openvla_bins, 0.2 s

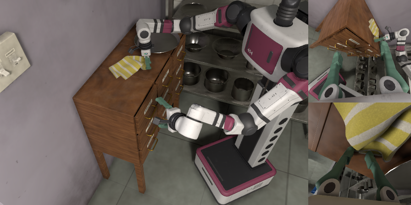R -32 -214 1420, 10 67 74, -1 -74 67, 32. L 28 42 1055, -46 -23 86, -10 -95 -31, 100. Camera 1818, -3 -67 -74

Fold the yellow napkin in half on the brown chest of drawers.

128 126 130 128 127 128 56 128 128 128 128 128 128 255
